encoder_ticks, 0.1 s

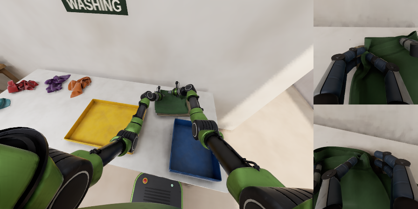R joints -6 44 42 55 -62 45, 840 -44 67, 69 19 -69, 29 -96 2, 40, tips 0 -29 145, 12 28 147, -12 28 147. L joints -7 27 66 48 -53 53, 801 80 58, 81 -3 -59, -9 -99 -8, 0, tips 0 6 144, 12 -9 146, -12 -9 146. Torso joints 571. Base. Head 8 52. Camera 110 11 789, 61 9 -79, 14 -99 0
1980,2546,2527,2671,1339,2556,40,0,-29,145,12,28,147,-12,28,147,1971,2354,2803,2589,1450,2648,0,0,6,144,12,-9,146,-12,-9,146,571,0,0,2048,2139,2639

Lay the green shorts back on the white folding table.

1980,2555,2502,2677,1347,2542,40,0,-30,146,12,28,147,-12,28,147,1971,2354,2802,2590,1450,2647,0,0,-6,138,12,1,141,-12,1,141,571,0,0,2048,2139,2639
